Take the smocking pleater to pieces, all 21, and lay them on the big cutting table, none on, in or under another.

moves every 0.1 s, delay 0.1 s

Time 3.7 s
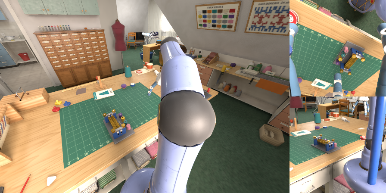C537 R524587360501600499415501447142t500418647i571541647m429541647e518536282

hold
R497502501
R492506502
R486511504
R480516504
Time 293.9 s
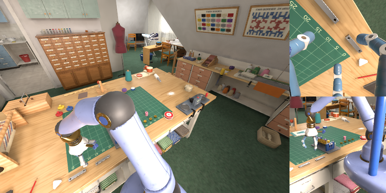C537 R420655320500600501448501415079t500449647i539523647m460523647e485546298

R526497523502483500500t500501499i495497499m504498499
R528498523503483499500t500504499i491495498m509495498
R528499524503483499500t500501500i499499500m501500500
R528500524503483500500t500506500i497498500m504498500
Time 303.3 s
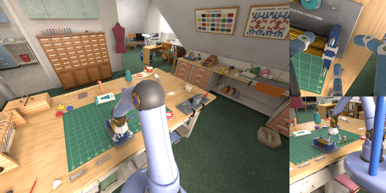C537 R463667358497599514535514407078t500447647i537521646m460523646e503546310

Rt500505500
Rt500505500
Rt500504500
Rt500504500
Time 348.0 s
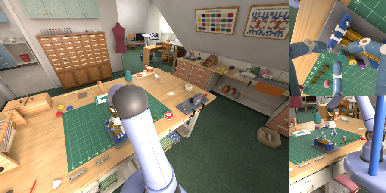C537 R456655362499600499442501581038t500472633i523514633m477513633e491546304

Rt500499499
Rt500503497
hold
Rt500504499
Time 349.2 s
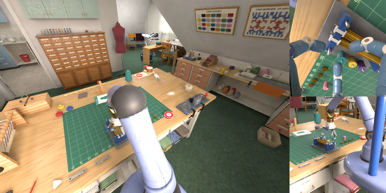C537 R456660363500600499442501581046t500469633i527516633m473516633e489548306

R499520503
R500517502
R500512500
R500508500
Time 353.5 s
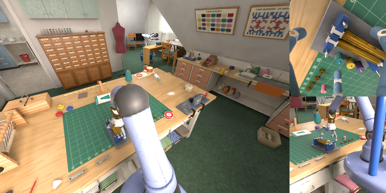C537 R455660363490600500442494581118t500434646i558534646m441534647e492547306

R500499497502501509500t500504500i489494500m510494500
R500499497502501509500t500505500i489494500m510494500
R500499498502500509500t500506500i490494500m510494500
R500499498501500509500t500508500i490494500m510494500
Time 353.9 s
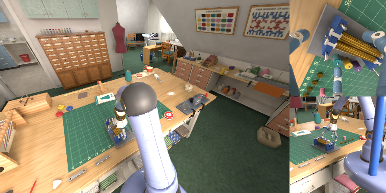C537 R455659362478597504444484581097t500440646i546527646m452528647e498544304

R501501497501500507500t500508500i490494500m510494500
R501504497501500506500t500508500i490494500m510494500
R500507499t500508500i490494500m510494500
R501509500t500508500i490494500m511494500
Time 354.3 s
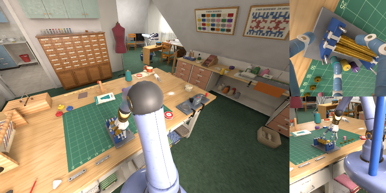C537 R455661361470595505446478581073t500449646i535520647m463521647e501544305

R500506500t500511500i491494500m511494500
R500502499t500512500i496497500m505497500
Rt500512500i496498500m505497500
Rt500512500
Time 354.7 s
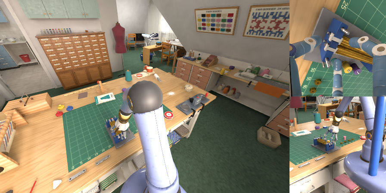C537 R455662361470595505446479581051t500462646i527516647m472516647e500545306

Rt500501500i495497499m506497499
Rt500501500i499499500m501500500
Rt500501500i499499500m501499500
R500502500t500507499i496498499m504497499
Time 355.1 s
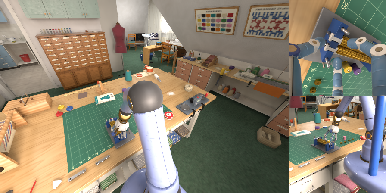C537 R455662361470595505446479581044t500466647i524514646m476514646e500545306

R501504501t500502500i501501500m499500500
R501506501t500502500
R500506500
R500505500499500500500
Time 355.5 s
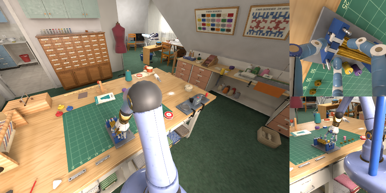C537 R455664361470595505446479581041t500470646i524514646m476514646e500545307

R500504500m499501500
hold
hold
hold
Rt500504500i497498500m504498500
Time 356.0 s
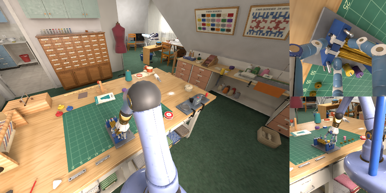C537 R455666361470595504446479581042t500471646i525515646m475515646e500546309

hold
Rt500504500i497498500
Rt500504500i496498500m504497500
Rt500504500m500499500
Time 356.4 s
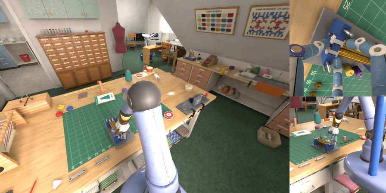C537 R455666361470595504446479581034t500475646i522513646m478513647e500546309

Rt500501500i499500500m501499500
Rt500503499i497498499m506497498
Rt500505498i494497497m509495496
Rt500502499i497498499m506497498
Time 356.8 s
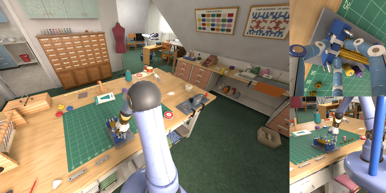C537 R455666361470595504446479581030t500477646i519511645m479513647e500546309

R499500500t500504499i497498499m507496498
Rt500505499i498499500m506495498
Rt500506498
hold
hold
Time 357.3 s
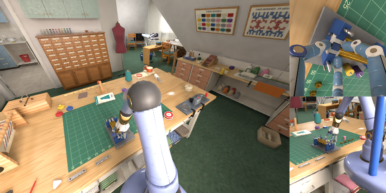C537 R455666362470595504446479581027t500477647i515509644m480512646e500546309

R499499500t500505498
R500498500
R500497501i499499499m507494497
R500497500t500507497i497498498m509493496
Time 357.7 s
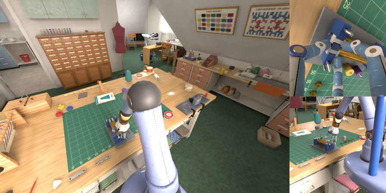C537 R455665361470595504445479581026t500477646i515509644m480512646e500546308

R500496500t500508497i496498498m509493496
R500496500t500505498i500500501m505495498
Rt500505499i501500501m505497498
Rt500505498i500500501m507496497
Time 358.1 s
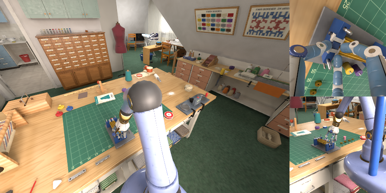C537 R456664362470595504446479581021t500479646i513508643m483510646e500545307

Rt500507498i498498499m508496497
hold
Rt500505499i499499500m506497498
Rt500501499i501501500m502499499
R498501500t500499500i502502501m499500500
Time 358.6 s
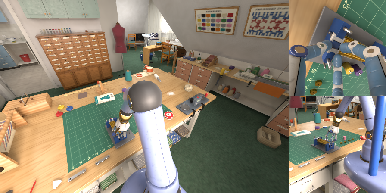C537 R456664362470595504446479581019t500479646i511506643m483510646e500545307

R498501501t500498500i503502501m498501500
R499501501t500498500i503502501m498501500
R500501500501500501500t500498500i503502500m497502500
R500500500502500502500t500494500i507504501m495503500
